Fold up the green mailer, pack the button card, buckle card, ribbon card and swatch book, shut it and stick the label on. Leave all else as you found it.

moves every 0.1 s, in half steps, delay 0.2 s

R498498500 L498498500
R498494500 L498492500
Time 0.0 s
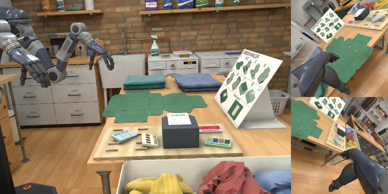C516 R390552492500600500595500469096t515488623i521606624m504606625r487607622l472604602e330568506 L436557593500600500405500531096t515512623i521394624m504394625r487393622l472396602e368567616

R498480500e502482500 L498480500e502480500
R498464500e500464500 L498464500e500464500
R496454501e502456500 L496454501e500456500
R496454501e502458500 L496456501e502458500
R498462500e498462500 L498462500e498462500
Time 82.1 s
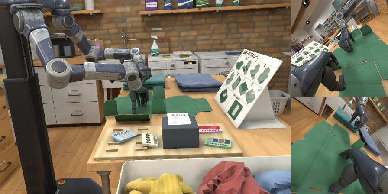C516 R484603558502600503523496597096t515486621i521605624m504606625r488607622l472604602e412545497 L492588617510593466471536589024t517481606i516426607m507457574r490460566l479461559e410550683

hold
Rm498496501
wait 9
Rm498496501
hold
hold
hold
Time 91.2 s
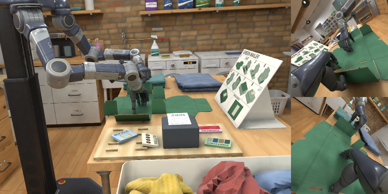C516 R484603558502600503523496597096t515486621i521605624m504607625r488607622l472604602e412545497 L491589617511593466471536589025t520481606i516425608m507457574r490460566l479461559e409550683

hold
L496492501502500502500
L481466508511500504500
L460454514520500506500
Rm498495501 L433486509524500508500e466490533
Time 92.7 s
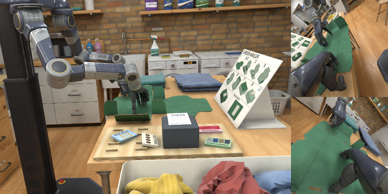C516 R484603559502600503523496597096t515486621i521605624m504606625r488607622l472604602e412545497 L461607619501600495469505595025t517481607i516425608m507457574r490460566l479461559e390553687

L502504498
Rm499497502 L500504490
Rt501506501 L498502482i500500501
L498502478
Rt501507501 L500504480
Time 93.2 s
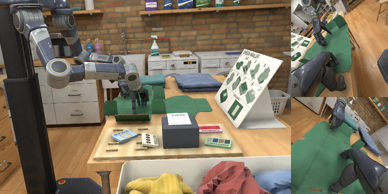C516 R484603559502600503523496597096t515486622i521605624m504606625r488607622l472604602e412545497 L461608618501600495469505595024t516481607i517426607m507457574r490460566l479461559e390554686

Li500498501
L500502492
Rt502507502 L500498492t500499499i499497501
L500492492
Rm499497503 L501486494t501498498
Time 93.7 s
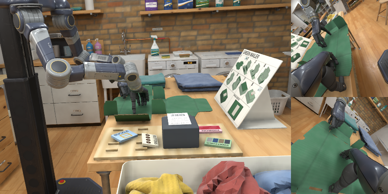C516 R484603558502600503523496597096t515486621i521605624m504606625r488607622l472605602e412545497 L461608616501600495469505595025t516482607i517426607m507457574r490460566l479461559e391554685

L500480492i500501500
L502474487t502497498
Rm498498502 L501470484
Rm498498501 L500472480
L499472476t502497498
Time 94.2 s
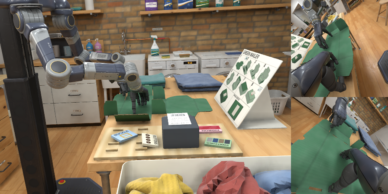C516 R484603559503600504523496597096t515486622i521605624m504606626r488607622l472605602e412545497 L461603615501600496469505595026t516482607i516425608m507457574r490460566l479461559e392554685

L501474473t502496498
L500480471496500501500t503496499
Rt502507501 L499486474487500498500t502497499
Rm499499501 L497492474478500494500t502497499e472512493
L497496476476500492500
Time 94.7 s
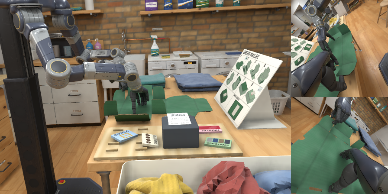C516 R484603559503600504523496597096t515486622i521605624m504606626r488607622l472604602e412545497 L461595611502600494469507595025t517481606i516425608m507457574r490460566l479461559e395553686

L497498472474500493500
L497496466470500492500t501499500
L498498460470500492500t501501501
L500506457480498494500t501503502
L499516455491500498500t501505503
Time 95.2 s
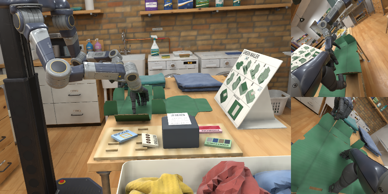C516 R484603558502600503523496597096t515487621i521605624m504607625r488607622l472605602e412545497 L460590605509595470471531590020t518476604i516425608m507457574r490460566l479461559e386556683

L499524453500500500500t500508504
Rt503506502 L501516455504498501500t499505502
L501512465513500504500
L500514471517500505500t498501500
L501514475517500505500
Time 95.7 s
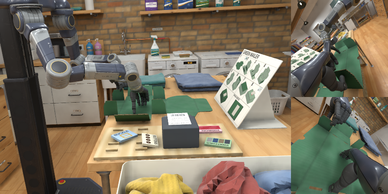C516 R484603558502600503523496597096t515486622i521605624m504607625r488607622l472604602e412545497 L460593593510594468471534590026t518482607i516425608m507457574r490460566l479461559e386560677

L501518473520500506500t499499500
L498532470528500509500t500499500
L498540468528500509500t501499500
Rt502506501 L499536474515500505500t502499499
L501530484
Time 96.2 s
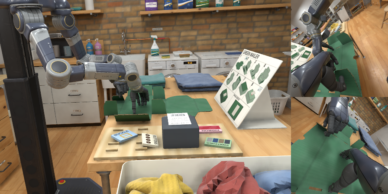C516 R484603558502600503523496597096t516486622i521605624m504606625r488607622l472604602e412545497 L459600586503599489470511595026t517482607i516425608m507457574r490460566l479461559e398560673

L500526492t502499499
Rm498498501 L501520496
hold
L500504500500500500500
L501486506t501500501
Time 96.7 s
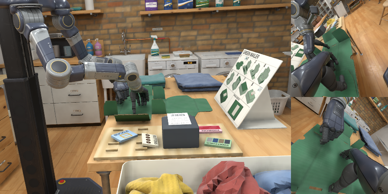C516 R484603558502600503523497597096t515487622i521605624m504607625r488607622l472604602e412545497 L459605583502600493469507595024t519480605i516425608m507457574r490460566l479461559e402560670

L503468516496500499500t502501501
Rt503506502m498498502 L505456527485500495500
L504460532476500492500e456500525
L504478520t497500500e471500516
L501496506496500499500t496500500e493500504
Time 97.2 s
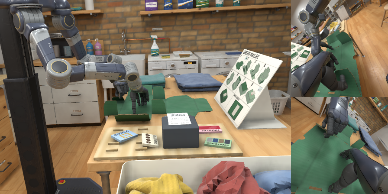C516 R484603558502600503523497597096t516486622i521605624m504606625r488607622l472604602e412545497 L459598587504599486470515594025t520481606i516425608m507457574r490460566l479461559e399560672

Rt503507501 L502500498
Rt503506501
Rt503506501
hold
hold
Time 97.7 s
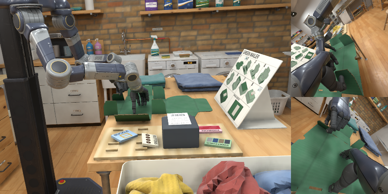C516 R484603558502600503523496597096t516487622i521605624m504607625r488607622l472604602e412545497 L459596588506598482470519593025t517481606i516425608m507457574r490460566l479461559e395560674

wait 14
Rm499498502 Lt500499500
hold
hold
hold
Rm498497501
hold
hold
hold
hold
Lt500501500
hold
hold
hold
Lt500499500
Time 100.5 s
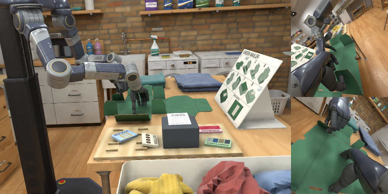C516 R484603558502600503523497597096t516487622i521605624m504607625r488607622l472605602e412545497 L460596588506598482470519593025t517481606i516425608m507457574r490460566l479461559e395560674

hold
hold
hold
hold
hold
hold
Rm498497502
hold
Lt501500500
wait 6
Lt499500500
Rm498496502
hold
L502490502498500500500
L504454507494500499500
L515428515491502498500
L545442520500510498500
L573464518508516500500
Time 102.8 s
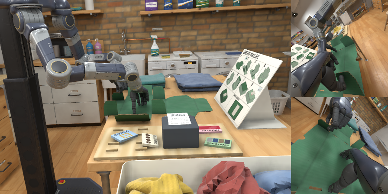C516 R484603558502600503523496597096t516487622i521605624m504607625r488607622l472604602e412545497 L460591588506598479470522593025t516481606i516425608m507457574r490460566l479461559e395559675

L593478514511518504500
L596486514513520504500e613432496
L596488514515520501500e605430483
L596490514515520501500e594434469
L594490514513520502500e587436454
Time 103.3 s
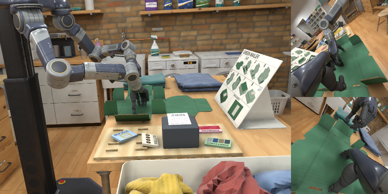C516 R484603558502600503523496597096t516487622i521605624m504606625r488607622l472604602e412545497 L479581593502599485484515598025t516481606i516425608m507457574r490460566l479461559e421546678

L594490514513520502500e576434442
L589492515515518501500e568434431
L578492513512516500500e559436425
L551494508508510498500
L520498506504502499500
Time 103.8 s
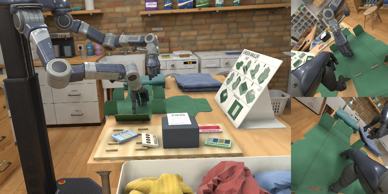C516 R484603558502600503523496597096t516486622i521605624m504606625r488607622l472604602e412545497 L505578598499600498503502600025t516481606i516425608m507457574r490460566l479461559e444527664

hold
hold
hold
hold
Rm498496501
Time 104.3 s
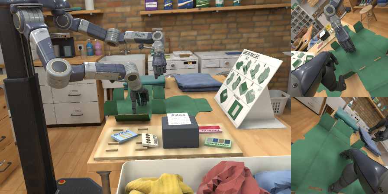C516 R484603558502600503523496597096t516486622i521605624m504606625r488607622l472605602e412545497 L511577599499600502507498600025t516481606i516425608m507457574r490460566l479461559e449522657

hold
L500502502
hold
L500502500
Rm498496502
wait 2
Lt500501503i500497504m499500503
Lt501508512i500488513m499499518r500503509l500500502
Rm498496503 Lt502519517i501477516m498480540r498490538l501501523
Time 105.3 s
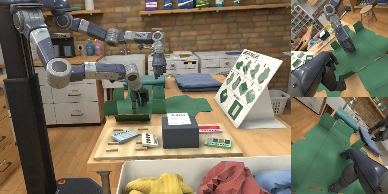C516 R484603558502600503523497597096t516486622i521605624m504607625r488607622l472604602e412545497 L511577599499600502507498600025t516481606i516425608m507457574r490460566l479461559e449522657

Lt499527512i503476510m498446544r497462553l497481545
Lt500522504i505487503m499447528r497435540l493445541
Lt498512500i504495500m500466508r499445515l492438517
Li502498499m500483500r501475501l495457496
Lr501490498l500487495
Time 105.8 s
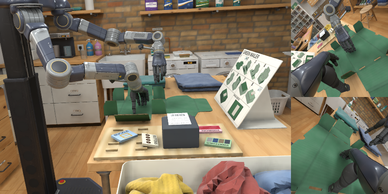C516 R484603558502600504523496597096t516487622i521605624m504606626r488607622l472604602e412545497 L511577599499600502507498600089t517508624i519397625m504411625r487424622l476439607e449522657

Ll501495497
Rm498496501 Lr500496499
hold
hold
Rt502506502
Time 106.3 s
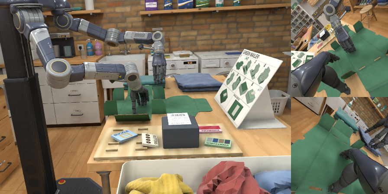C516 R484603558502600504523496597096t516486622i521605624m504606626r488607622l472604602e412545497 L511577599499600502507498600096t515512623i521399626m504394625r488393622l473398604e449522657

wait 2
Rm498497502
Rm498498502
Rt502507501
Rt502506501
Rt502506501
Rt502505501
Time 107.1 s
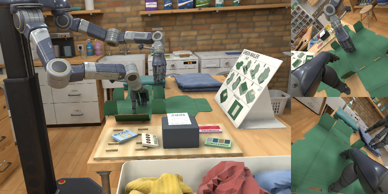C516 R484603558502600503523496597096t516486622i521605624m504606625r488607622l472604602e412545497 L511577599499600502507498600096t516512623i521399626m504394625r488393622l473398603e449522657

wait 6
L501512506t499489501i500505500m500508500r500508500l500507503
L500522508t499484501i500509500m500512500r500512500l500510505
L499528506t500486500m500512500r500511500l500511504
L500530502t500489500i500504498m500512500r500511500l499512502
L502532500t500486500i500507499m500512500r500512500l500512501
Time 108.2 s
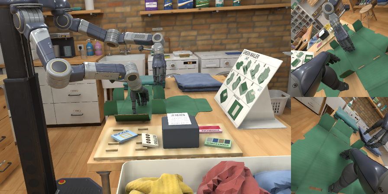C516 R484603558502600503523496597096t516486622i521605624m504606625r488607622l472605602e412545497 L511580600499600502507498600078t515499624i521407627m504404625r488403622l473407608e448523657

L502532500t500486500i500510500m500512500r500511500l500512500
L500534502t500489500i500511500m500512500r500512500l500504500
L500532502t500498500i500511500m500510500r500511500l500504500
L500520500t500498500i500505500m500505500r500505500
Lt500498500i500505500m500503500r500504500
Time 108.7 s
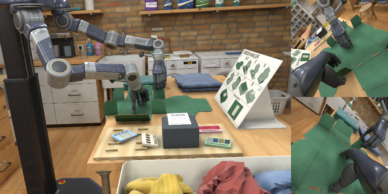C516 R484603558502600503523496597096t516486622i521605624m504606625r488607622l472604602e412545497 L511589600499600502507498600044t515481624i521420626m504423625r488421622l473423609e448525654

Lt500496500
Lt501486497i500508498m500505499
Lt500496499i500503499m500502499
Lt500503500i501499500m500499500
hold
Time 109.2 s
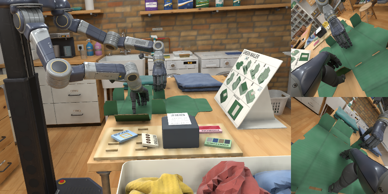C516 R484603558502600503523496597096t516486622i521605624m504606625r488607622l472605602e412545497 L511591600499600502507498600027t515472623i520430624m504430625r488427622l473425609e447526653

Lt500500501i500502501m500503501r500505500l500503500
Ll500504500
Lt500497500i500505500m500505500r500505500l500504500
Rt503505501 Lt500496500i500506500m500505500r500505500l500505500
Li500506500m500505500r500505500l500505500
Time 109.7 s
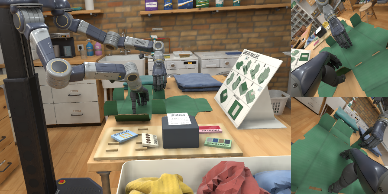C516 R484603558502600503523496597096t516486622i521605624m504606625r488607622l472604602e412545497 L511591600499600502507498600029t515475624i521431626m504432625r488432622l473429609e447526653

Lt500497500i500505500m500505500r500506500l500505500
Lt500497500i500506500m500505500r500506500l500505500
Lt500496500i500506500m500505500r500506500l500506500
Lt500496500i500506500m500505500r500506500l500506500
Lt500496500i500506500m500506500r500506500l500506500
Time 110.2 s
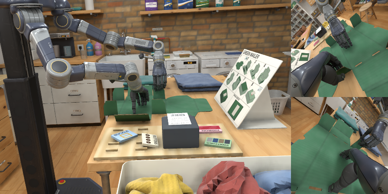C516 R484603558502600503523496597096t516487622i521605624m504606625r488607622l472604602e412545497 L511591600499600502507498600015t515470624i521440626m504439626r488440622l472436609e447526653

Lt500496500i500506500m500506500r500506500l500506500
Lt500496500i500505499m500506499l500506500
Rt502505501 Lt499496500
Lt500499500m500501500r500502499l501503500
Lt501488496i499507498m500502499r500504500l501504500
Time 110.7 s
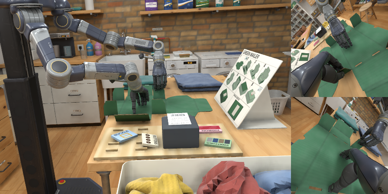C516 R484603558502600503523496597096t516487622i521605624m504606625r488607622l472604602e412545497 L511591600499600502507498600001t515465624i521448626m504448625r488449622l472446610e447526653

Lt502477490i499512495m500505497
Lt504470486i498516493m501508496r501505498
Lm501508496r501507497
Rm498498501 Li496516492
Lt502470486i493515493r501505497
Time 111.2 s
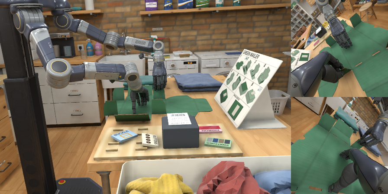C516 R484603558502600503523496597096t516487622i521605624m504606625r488607622l472604602e412545497 L511591600499600502507498600000t516463624i525451625m504450625r488450622l473451610e447526653

Lr501506497
Lt504471486
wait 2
L502500502
Rm498497502
hold
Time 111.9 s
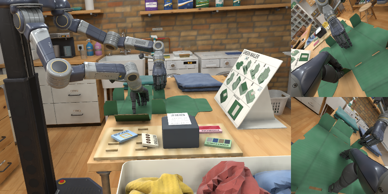C516 R484603558502600503523497597096t516487622i521605624m504607625r488607622l472604602e412545497 L511591600499600502508498600000t515463624i520450625m504450625r487451622l473451610e447526653

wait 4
Lr502508496
L500500500499498496500
L491498498500498488500
L481496496500500480500
L475496499498500472500e459536569
L472498502497500466500e452538569
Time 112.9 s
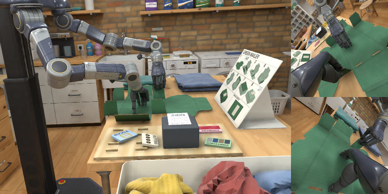C516 R484603558502600503523496597096t516487622i521605624m504607625r488607622l472604602e412545497 L510590600506600502507498600000t515463624i520450625m504450625r487451622l473451610e446528657

L472500502497500466500
L472502502495500466500
L470504502497500466500
Rm498497502 L470506502497500466500
L469510500497502466500
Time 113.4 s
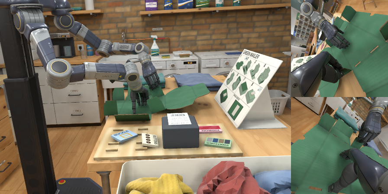C516 R484603558502600503523496597096t516486622i521605624m504606625r488607622l472604602e412545497 L504589600537593499507498600000t515462624i520450625m504450625r487451622l473451610e432539673

L471512500497502466500m500506497
L472514502497500466500e429540510
L474516501498500468500
L476518501498500472500
L476518501500500478500
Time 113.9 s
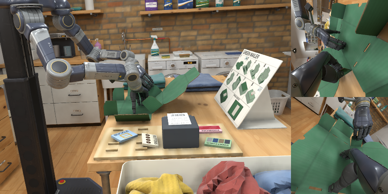C516 R484603558502600503523496597096t516487622i521605624m504606625r488607622l472604602e412545497 L498590600566575497507498600000t515462624i520450625m504450625r487451622l473451610e413550679

L478518500500500488500
L482518502
L482520502
L482524502
L482526502
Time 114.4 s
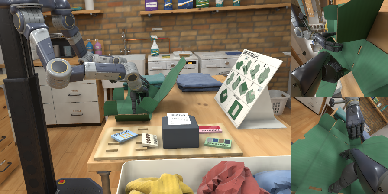C516 R484603558502600503523496597096t516487622i521605624m504607625r488607622l472605602e412545497 L494593601577564496507498600000t514463624i519450625m504450625r487451622l473451610e400557678

L484528501
Rt502505501 L486530501i500514493m501505498
L489530504
L491532504
L493532504t508470486i499513494r502508496l500502499
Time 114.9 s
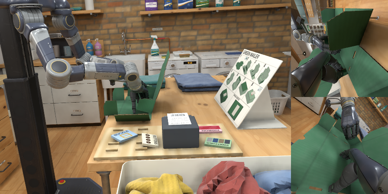C516 R484603558502600503523496597096t515487622i521605624m504607625r488607622l472605602e412545497 L490596600577563496507498600000t513463624i520451625m504450625r487451622l473451610e396558678

hold
L505510505
L519488504
L533472504500500510500
Rm499496502 L543468502501500516500
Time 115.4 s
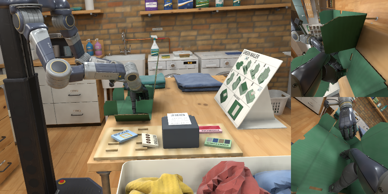C516 R484603558502600503523496597096t515487622i521605624m504607625r488607622l472605602e412545497 L489598600577564496507498600000t513463624i520451625m505450625r487451622l472451609e395558678

L542474498502498518500
L526488499500498510500
Rm499496501
hold
hold
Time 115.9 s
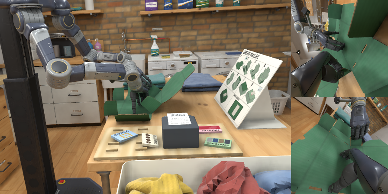C516 R484603558502600503523496597096t516487622i521605624m504607625r488607622l472605602e412545497 L497591600569572497507498600000t515463624i520451625m505450625r487451622l473453609e408553679

L502502500
hold
Rm499496502
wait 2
L502502500498498498500t505476490i500511495m500505497r501507496
L500496500495498497500t502490497i500504498m500502499r501503499
L496462501t500501500i500499500m500499500r500499500l500499500
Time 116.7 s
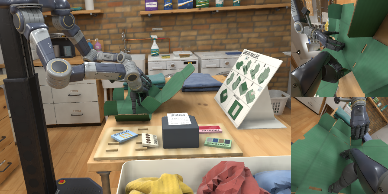C516 R484603558502600503523497597096t516486622i521605624m504607625r488607622l472605602e412545497 L497591600570572496507498600000t515463624i520451625m505450625r487451622l473453609e408553679

L484428501498500500500t500502500i500498500m500498500r500498500l500498500
Rm498496503 L450438504498498502500t499502500i500497500m500497500r500496500l500496500
L420470506499498504500t499508500i499489500m500489500r500487500l498484501
L405490506497498507500t500515500i500481500m500481500r500477501l499480501
Rm498496502 L403498507498498509500t500512500r500483500l500482500
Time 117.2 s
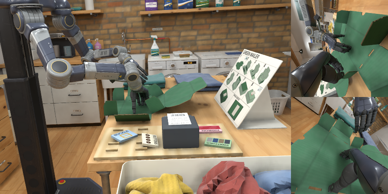C516 R484603558502600503523496597096t516487622i521605624m505607625r488607622l472604602e412545497 L489580601570572496506501600003t515466624i520447625m505447625r487447622l473449609e404554680

L403500505500498508500i501489500m500490500r500491499l501490500
L407508506500498508500l501494500
L424530505e449474541
Rm498496501 L445554503499500506500e476464552
L472564502e505466546
